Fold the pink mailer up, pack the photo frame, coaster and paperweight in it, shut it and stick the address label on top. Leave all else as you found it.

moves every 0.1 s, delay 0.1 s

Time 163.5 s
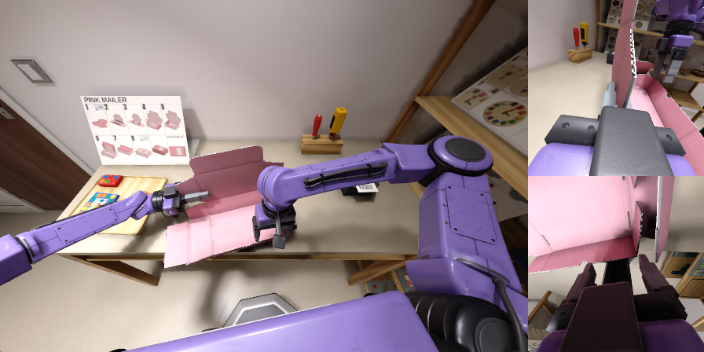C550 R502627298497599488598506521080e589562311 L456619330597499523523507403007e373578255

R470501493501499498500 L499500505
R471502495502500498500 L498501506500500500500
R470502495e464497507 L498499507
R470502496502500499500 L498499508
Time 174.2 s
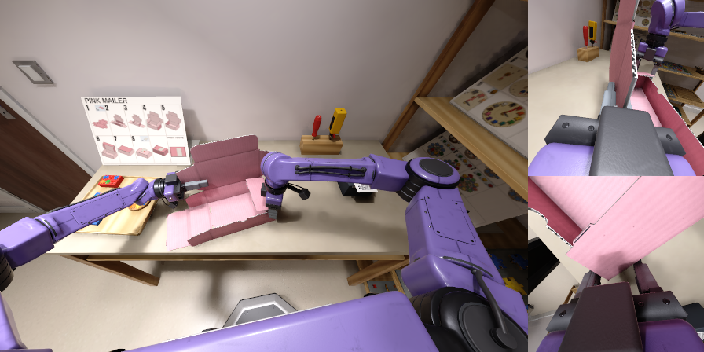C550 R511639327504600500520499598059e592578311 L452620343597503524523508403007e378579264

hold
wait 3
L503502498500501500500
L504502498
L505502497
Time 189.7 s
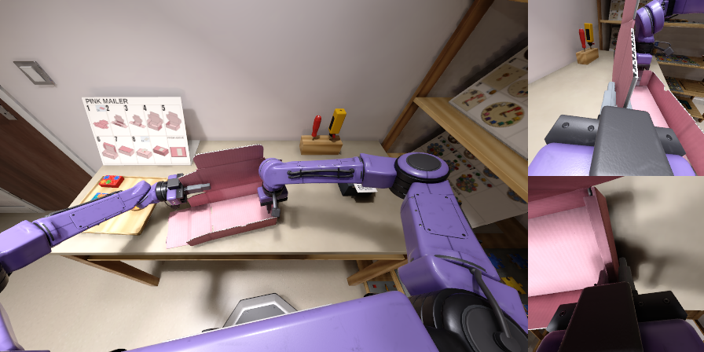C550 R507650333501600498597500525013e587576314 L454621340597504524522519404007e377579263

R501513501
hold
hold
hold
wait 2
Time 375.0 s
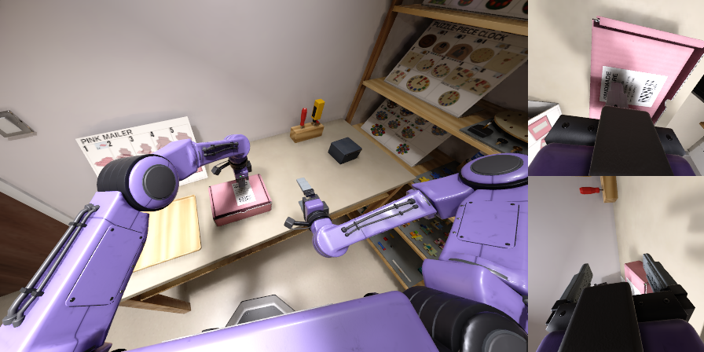C550 R534629342481530593518595474094e609563298 L481651360500600502527502404000e449557295

R500500500 L501506497
L500506499
L500505499
L499504499
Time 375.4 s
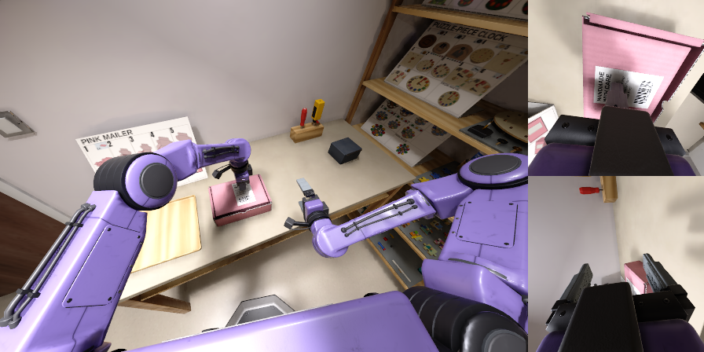C550 R534629342481530593518595473094e609563298 L481653358500600502527502404000e449557295

hold
L499504499500500500500
hold
hold
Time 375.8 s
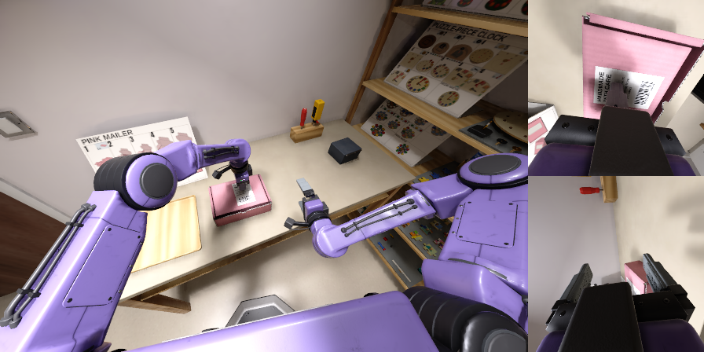C550 R534629342481530593518595474094e609563298 L481653358500600503527502404000e449557295

hold
L500500500
L500497499
L501495498
L502494495
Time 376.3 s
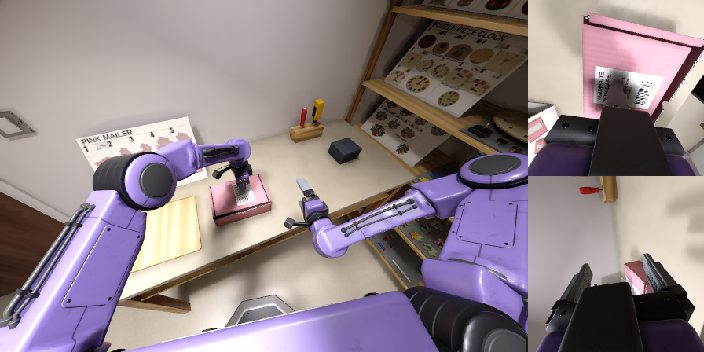C550 R534629342481530593518595473094e610563298 L481653358500600502527502404000e449556294

L504495490
L504498486
L503502489
L502505493
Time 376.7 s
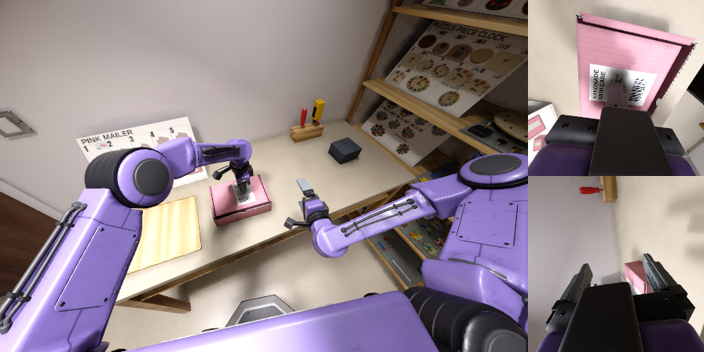C550 R534629342481530593518595474094e609563298 L482651354500600502527502404000e449552293

L501506497
L500505499
L499504500
L500503500
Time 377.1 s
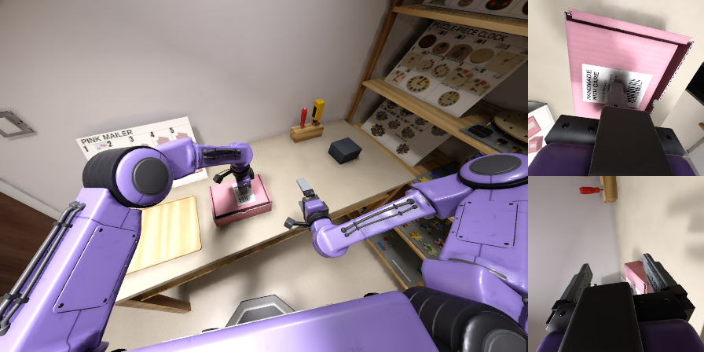C550 R534629342481530593518595473094e609563298 L483653353500600502527502404000e449552294

hold
hold
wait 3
L500499500
L500495499
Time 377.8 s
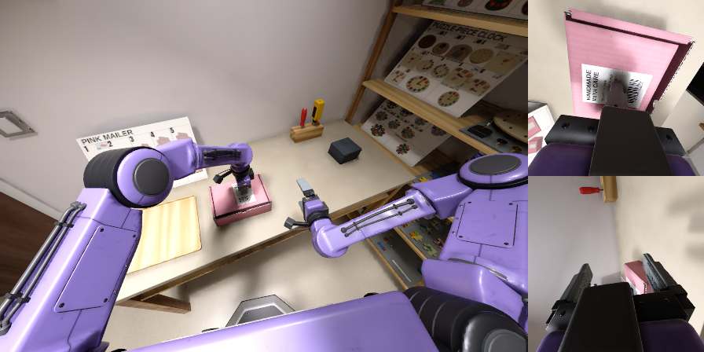C550 R534629342481530593518595474094e609563298 L483653354500600502527502404000e449552294

L501493497
L501493494
L503496490
L505499487
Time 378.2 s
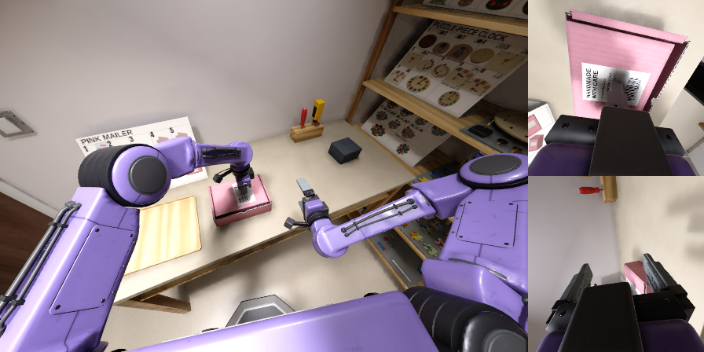C550 R534629342481530593518595473094e609563298 L483651352500600502527502404000e449549293

L505502489
L503505492
L501505496e496503501
L499505498
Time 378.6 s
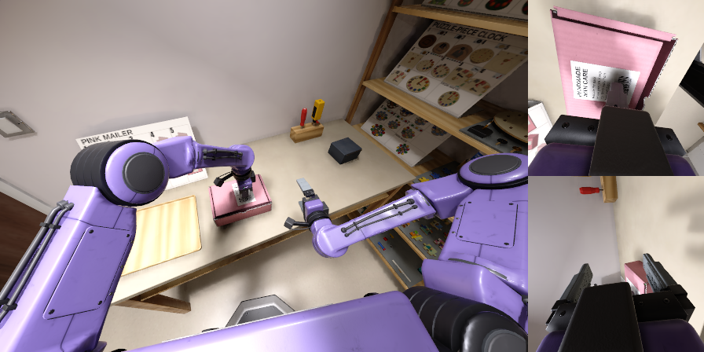C550 R534629342481530593518595473094e609563298 L485652348500600502527502404000e450548292

L499505499
L499504500e494505503
hold
hold
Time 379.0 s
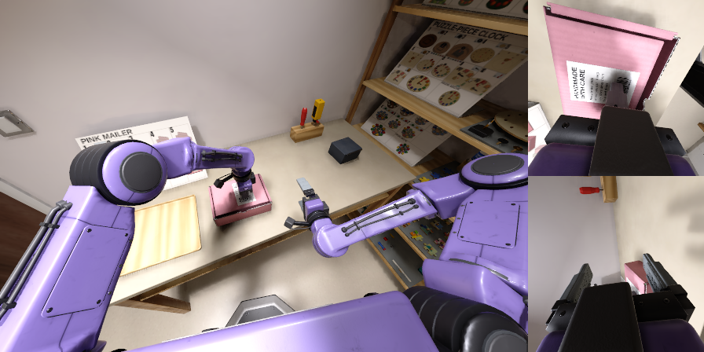C550 R534629342481530593518595474094e610563298 L484653348500600502527502404000e448549293

hold
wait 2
L499499500
L500496500
L500493498
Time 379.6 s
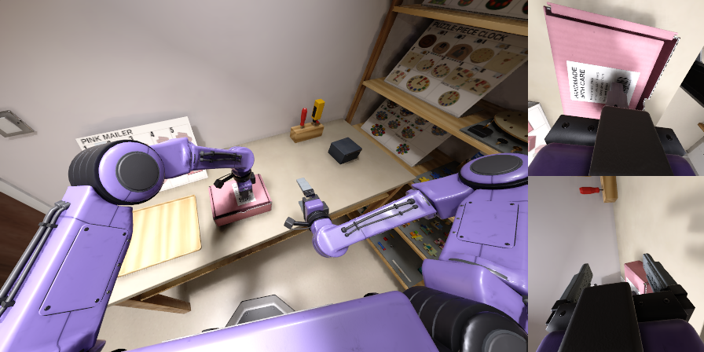C550 R534629342481530593518595473094e610563298 L484653348500600502527502404000e447549293

L502493494
L503495489
L505498486
L505502488
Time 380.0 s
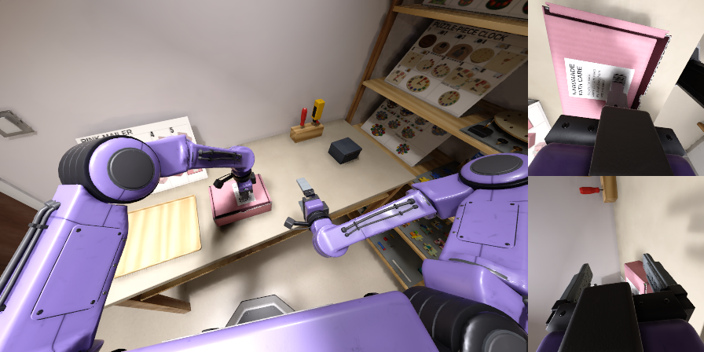C550 R534629342481530593518595474094e610563298 L485651345500600502527502404000e448545291

L503505493
L501506496
L500505499
L500504500
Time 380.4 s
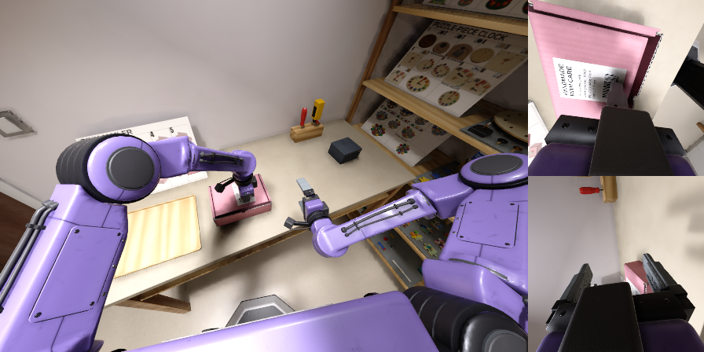C550 R534629342481530593518595473094e610563298 L486653343500600502527502404000e448545291

L500503500
hold
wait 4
L499502500
L500503500
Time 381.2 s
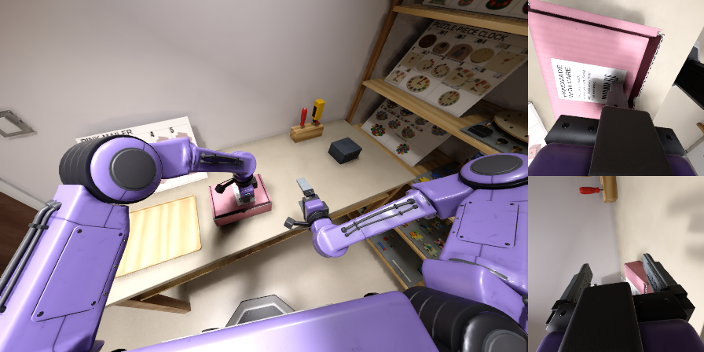C550 R534629342481530593518595473094e610563298 L486653343500600502527502404000e448546291

L499504500
hold
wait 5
L499499500
L499495501
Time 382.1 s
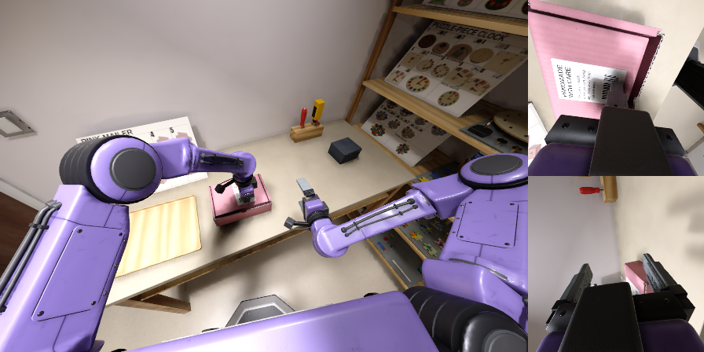C550 R534629342481530594518595474094e610563298 L486653343500600502527502404000e448546292

L498492503
L497491506
L496495511
L495499515
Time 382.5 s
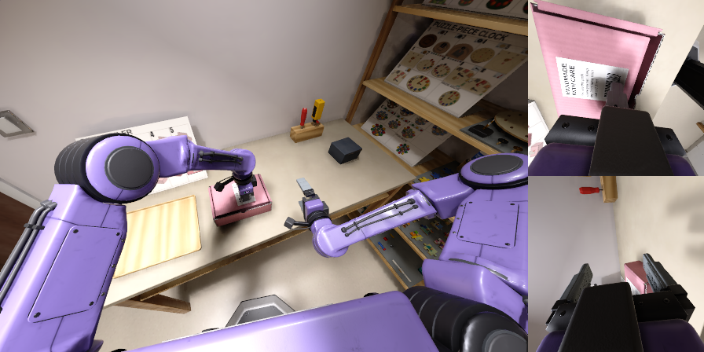C550 R534629342481530593518595474094e610563298 L485651344500600502527502404000e447545291

L496504513
L497506508
L499507503
L500506500
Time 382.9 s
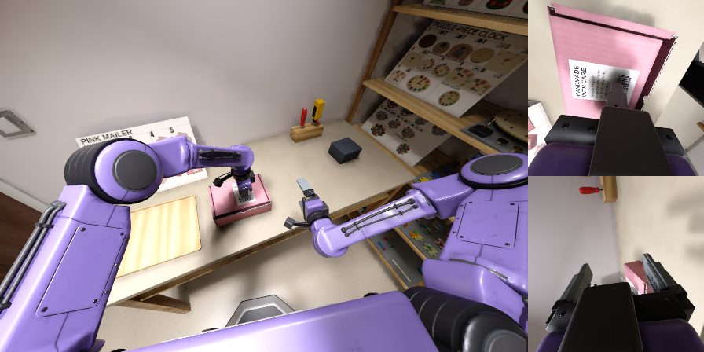C550 R534629342481530593518595473094e610563298 L484652348500600502527502404000e447549292

L500506500
L500505500
hold
hold
